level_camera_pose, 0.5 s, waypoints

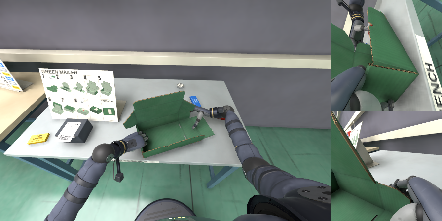R 124 584 453, -74 58 -35, -57 -25 78, 95, tips 12 -13 121, 21 97 125, 4 97 125, -13 98 122, -27 96 106. L -140 600 308, -11 86 50, -93 10 -37, 8, tips 16 -47 123, 21 -68 125, 4 -72 124, -12 -71 122, -27 -77 109. Base. Head -10 48. Camera 622, 0 74 67, 100 0 0
R531646363426558465443475578095t500500500i500500500m500500500r500500500l500500500 L465650327489586550407510463008t500500500i500500500m500500500r500500500l500500500 B500500500 E500500

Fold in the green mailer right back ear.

R533644354428563472460496592086t503509504l500501499 L465654326486584553407507464000t500493497i500502499m500501500r500501499
